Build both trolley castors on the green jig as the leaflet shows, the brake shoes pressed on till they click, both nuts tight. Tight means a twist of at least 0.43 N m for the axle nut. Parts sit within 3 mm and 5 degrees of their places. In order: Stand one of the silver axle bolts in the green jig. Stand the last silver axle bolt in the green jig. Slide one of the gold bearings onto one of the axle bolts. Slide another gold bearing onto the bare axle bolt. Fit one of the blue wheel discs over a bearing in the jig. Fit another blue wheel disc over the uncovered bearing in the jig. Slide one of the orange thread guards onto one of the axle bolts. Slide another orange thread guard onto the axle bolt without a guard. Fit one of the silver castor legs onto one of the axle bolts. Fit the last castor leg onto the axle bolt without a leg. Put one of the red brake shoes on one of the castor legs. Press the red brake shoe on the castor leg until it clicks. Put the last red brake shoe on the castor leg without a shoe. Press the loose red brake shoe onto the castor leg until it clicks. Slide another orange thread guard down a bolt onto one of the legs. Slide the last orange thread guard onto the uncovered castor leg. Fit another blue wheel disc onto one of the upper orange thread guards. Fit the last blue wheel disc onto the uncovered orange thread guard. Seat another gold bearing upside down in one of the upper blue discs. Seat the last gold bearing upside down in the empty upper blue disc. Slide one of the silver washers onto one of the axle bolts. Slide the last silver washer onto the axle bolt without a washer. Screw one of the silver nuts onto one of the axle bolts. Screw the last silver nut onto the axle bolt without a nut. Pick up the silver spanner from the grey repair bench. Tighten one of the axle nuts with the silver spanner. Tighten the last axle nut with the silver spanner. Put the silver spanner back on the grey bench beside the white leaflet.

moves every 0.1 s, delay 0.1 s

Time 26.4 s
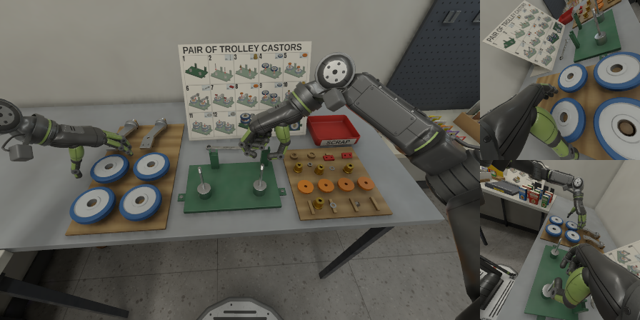C548 R511587332489595470401493513012t517528607i518567610m506544575r490540566l479539559e596569303 L405605346499600501422500438096t515519619i521387620m504387621r487386618l472389598e368563260 E500548

Rt499469512i505531509m500555544
Rt499475503i506521500m501552526
Rt497487498m502536506
Rt498494498m501516499
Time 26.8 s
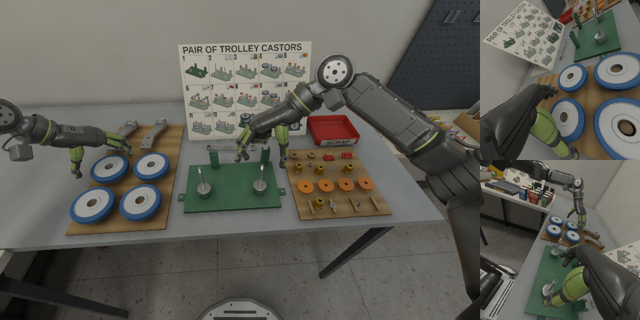C548 R511587332489595470401493513088t517494625i522604625m505591626r490540566l479539559e596569303 L405605346499600501422500438096t515519619i521387620m504387621r487386618l472389598e368563260 E500548

Rt498497499i501503499
hold
hold
hold
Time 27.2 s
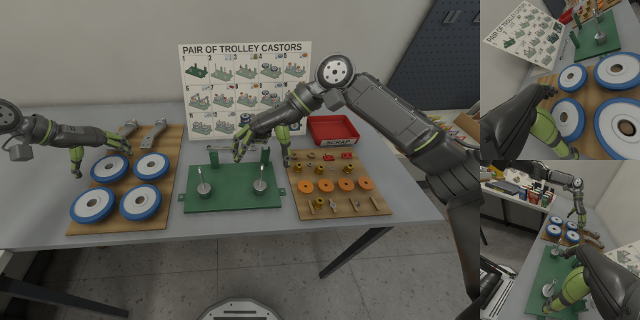C548 R511587332489595470401493513096t515488623i523603625m506607625r490540566l479539559e596569303 L405605346499600501422500438096t515519619i521387620m504387621r487386618l472389598e368563260 E500548

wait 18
R510502504503500500500t500517501i500489500m500487500
R520506510506499499500
R533510517509499498500t500514500i500489499m500487500
R542513523511500497500t500513500i500489500m500488500e518498487
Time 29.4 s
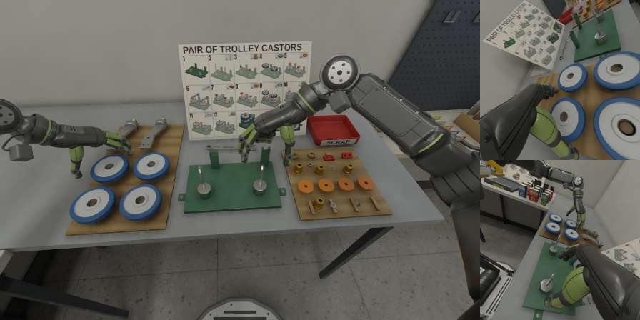C548 R515588334490596474401493513079t515501624i523594626m506596625r490540566l479539559e598569301 L405605346499600501422500438096t515519619i521387620m504387621r487386618l472389598e369563260 E500548

R546516526513500497500t500515500i500487500m500488500e519498485
R545518525513500497500t500513500i500487500m500488500e517501485
R540525522511500497500t500504500i500490500m500488500e514505486
R532531518509500497500t500502500i500495500m500495500
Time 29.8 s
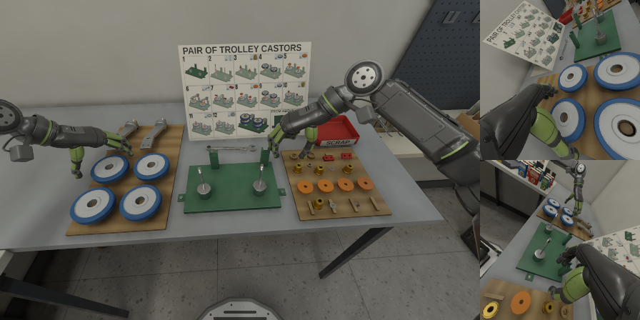C548 R533596346494599491401495512047t515518624i523579625m506581625r490540566l479539559e605569295 L405605346499600501422500438096t515519619i521387620m504387621r487386618l472389598e368563260 E500548

R520529510506500498500t500502500i500497500m500496500
R509521503t500501500m500499500
R502511500t500505499i500497499m500496499r500500497l500500498
Rt500501500i500499500m500499500r500501500l501500500
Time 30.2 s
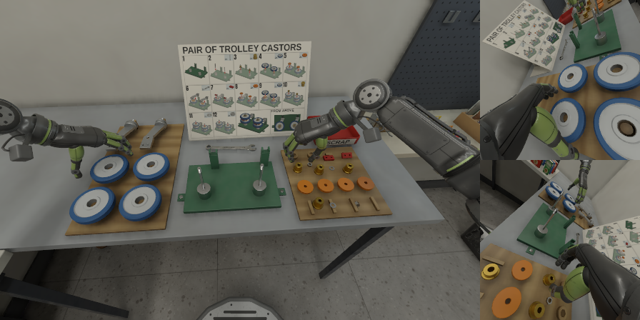C548 R543608351497600500401497511039t515520624i523573625m506574625r490540566l479539559e608573291 L405605346499600501422500438096t515519619i521387620m504387621r487386618l472389598e368563260 E500548

R500499499t500505500i500498500m500498500r500501499l500500499
Rt500499501i500501501m500501501r500500501l500500501
hold
Rt500497500
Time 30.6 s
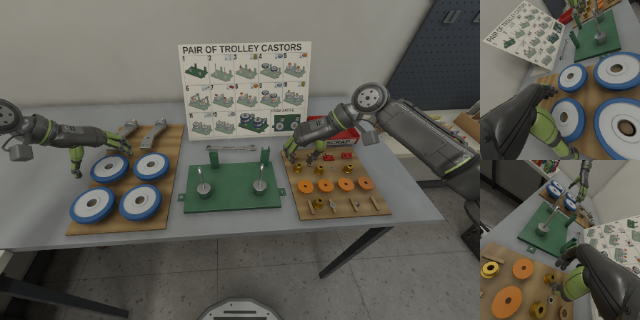C548 R543609352497600500401497511036t515522625i523573626m506573625r490540566l479539559e608573291 L405605346499600501422500438096t515519619i521387620m504387621r487386618l472389598e368563260 E500548

R500500499
R500506499
R501513499500499500500
R501515499
R501513499
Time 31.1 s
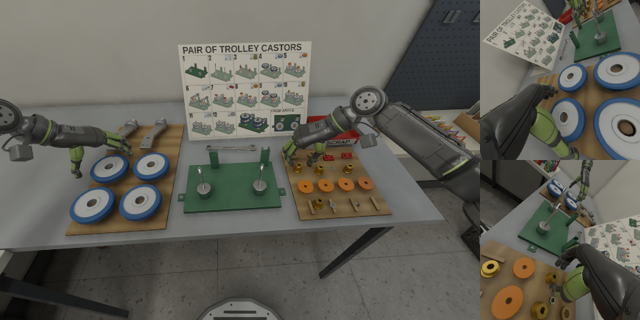C548 R543612352497600500401497511037t515520624i523573626m506573625r490540566l479539559e608574291 L405605346499600501422500438096t515519619i521387620m504387621r487386618l472389598e368563260 E500548

R501508499
hold
hold
Rt500505500i500494500m500495500
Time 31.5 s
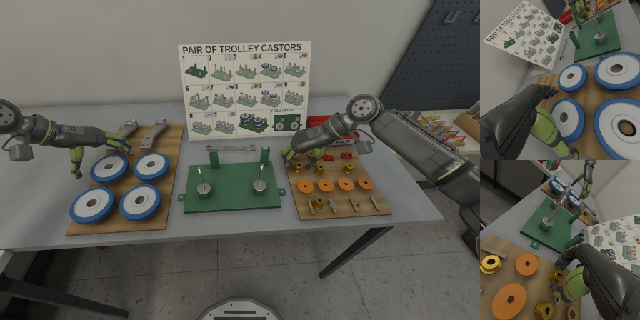C548 R543616352497600500401497510038t515520624i523573626m506573625r490540566l479539559e608576290 L405605346499600501422500438096t515519619i521387620m504387621r487386618l472389598e368563260 E500548

hold
Rt500505500i500494500m500494500
Rt500504500i500494500m500494500
Rt500504500i500494500m500494500
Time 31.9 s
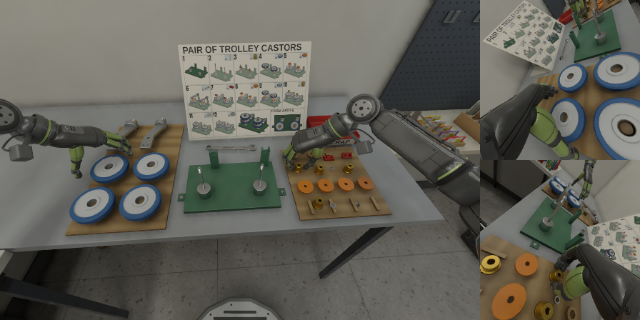C548 R543616352497600500401497510026t515526624i523566626m506567626r490540566l479539559e608576290 L405605346499600501422500438096t515519619i521387620m504387621r487386618l472389598e368563260 E500548

Rt500504500i500493499m500494499
Rt500504500i500493499m500494499
Rt500504500i500494500m500495500
Rt500503499i500499500m500499500
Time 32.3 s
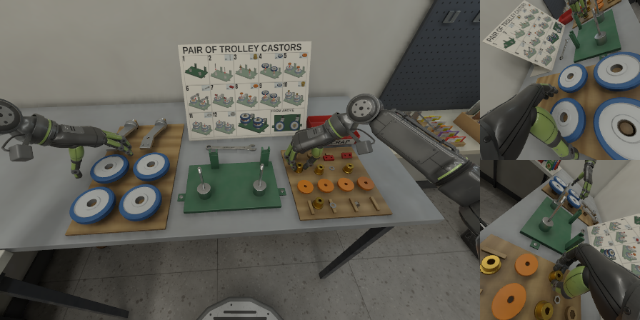C548 R543615352497600500401497510016t515528625i524559626m506560625r490540566l479539559e608576290 L405605346499600501422500438096t515519619i521387620m504387621r487386618l472389598e368563260 E500548

Rt501508498i499498499m500499499r500500498l500500499
Rt501512496i499496497m500496497r500500497l501500497
Ri499495498r500500497
Rt501512497i499493498m500494498r500500497l501501497
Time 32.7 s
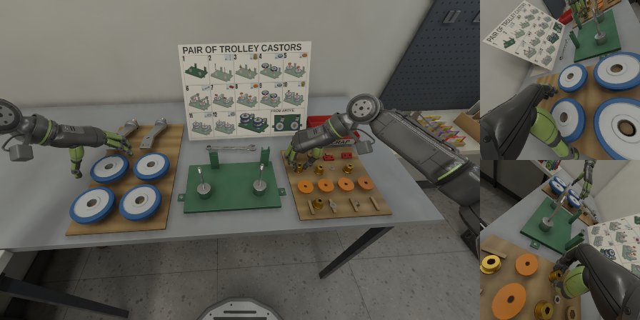C548 R543616352497600500401497510014t515530624i524559625m506561625r490540563l479539557e608576290 L405605346499600501422500438096t515519619i521387620m504387621r487386618l472389598e368563260 E500548

Rr500500497
Rt501511497r500500497l500500498
Rr500500497l500500498
hold
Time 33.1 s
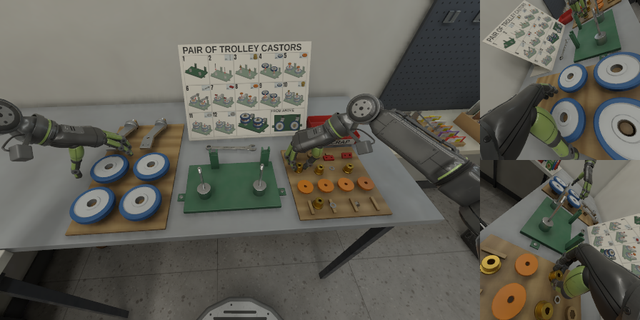C548 R543616352497600500401497510014t515530624i524559626m507560625r490540560l479540554e608576290 L405605346499600501422500438096t515519619i521387620m504387621r487386618l472389598e368563260 E500548

R500497499i499494498r500501498l500501498
R500490499
R497482498
R483474493501499500500r499501499l500501499
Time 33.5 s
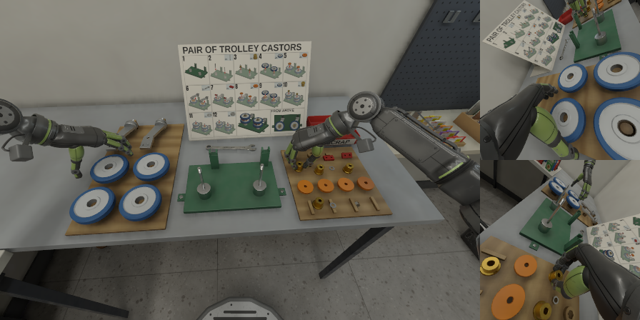C548 R543613352497600500401497510014t515530624i524559626m507560625r490541558l479541552e608575290 L405605346499600501422500438096t515519619i521387620m504387621r487386618l472389598e368563260 E500548

R467470488500498500500
R456472485500497500500
R450476483500496500500r500501499e480492520
R448478482500496500500e476491522
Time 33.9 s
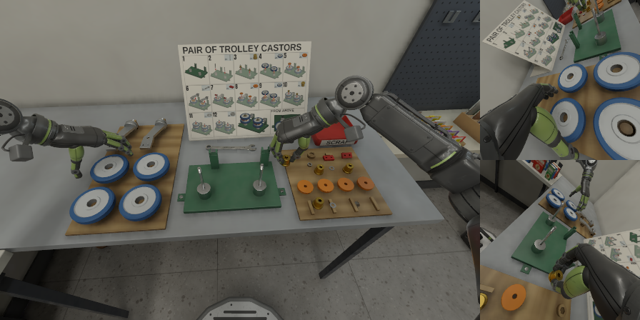C548 R527602347497600500400497507014t515530624i524559626m507560625r490541557l478542551e604573295 L405605346499600501422500438096t515519619i521387620m504387621r487386618l472389598e368563260 E500548

R448477482500496501500e473492522
R448477481500496501500
R448477481500496500500
R448478482500496500500
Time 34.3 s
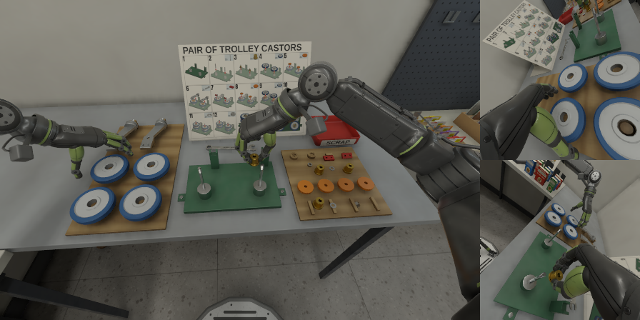C548 R505592339497600500400497501014t515530624i524559626m507560625r490542556l478542551e593569305 L405605346499600501422500438096t515519619i521387620m504387621r487386618l472389598e368563260 E500548

R449477482500496501500
R451478483500497501500
R455481484501497500500
R468490488
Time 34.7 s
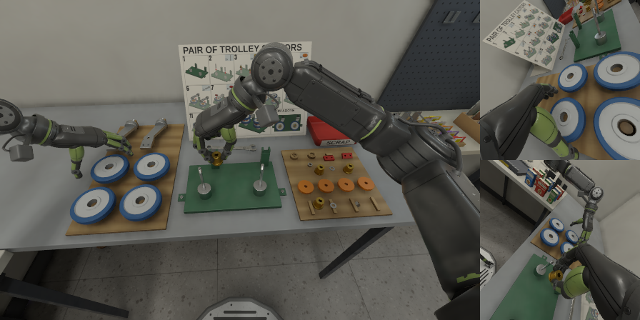C548 R482583332497600499400497495014t515530624i524559626m507560625r490542556l478542551e576564313 L406605346499600501422500438096t515520619i521387620m504387621r487386618l472389598e369563260 E500548

R481499492500499501500
R493503496500499501500
R499503498
R501501499
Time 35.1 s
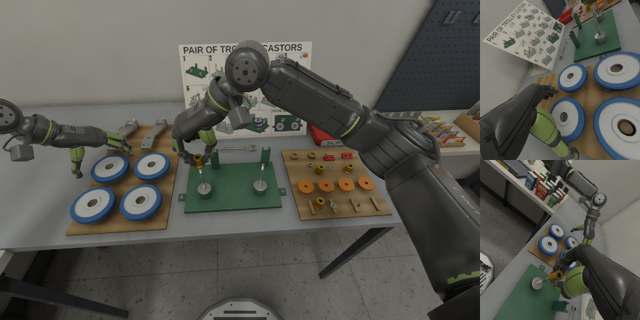C548 R475583330497600500400497493014t515530624i524559626m507560625r490542556l478542551e567562315 L406605346499600501422500438096t515519619i521387620m504387621r487386618l472389598e369563260 E500548

R501501499e501498500
hold
hold
hold
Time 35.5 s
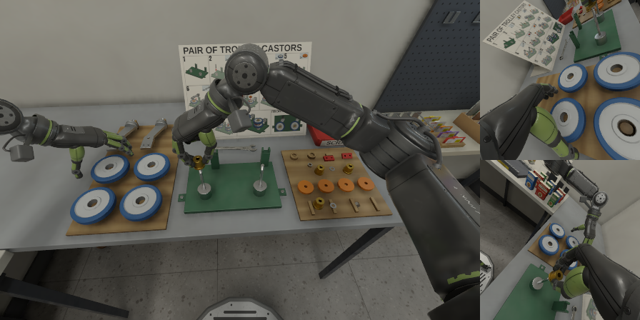C548 R475584330497600500400497493014t515530624i524559626m507560625r490542556l478542551e568562315 L406605346499600501422500438096t515519619i521387620m504387621r487386618l472389598e369563260 E500548

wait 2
R501501498
R501502497
R501503498
R501504499
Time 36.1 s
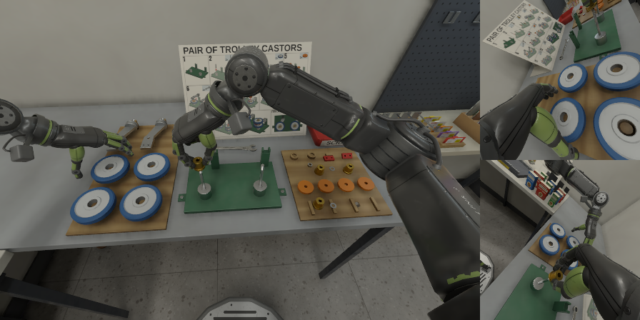C548 R475585329497600500400497493014t515530624i524559626m507560625r490542556l478542551e568563315 L406605346499600501422500438096t515519619i521387620m504387621r487386618l472389598e369563260 E500548

R501504499
R502503499
R502502499
hold
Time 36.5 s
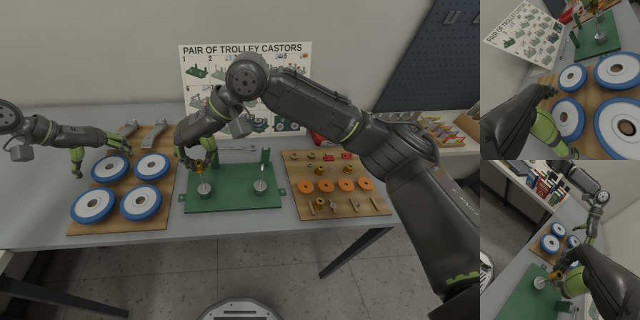C548 R475587329497600500400497493014t515530624i524559626m507560625r490542556l478542551e568564315 L406605346499600501422500438096t515519619i521387620m504387621r487386618l472389598e369563260 E500548

hold
hold
R500507498
R501516499
R501523499
